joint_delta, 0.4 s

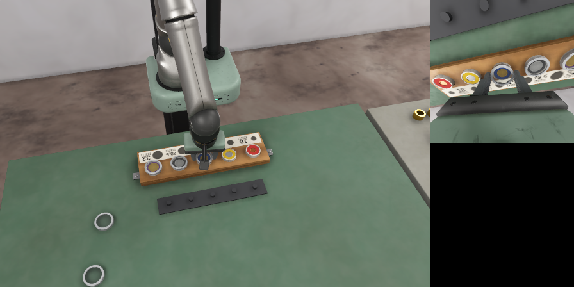R joints 10 26 14 123 -5 47 14, 402 19 49, -26 3 -97, -12 -99 1, 51. Torso joints 555. Base. Camera 1066 -98 919, -62 14 -77, 22 98 0

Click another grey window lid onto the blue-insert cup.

R480445486594472338532490
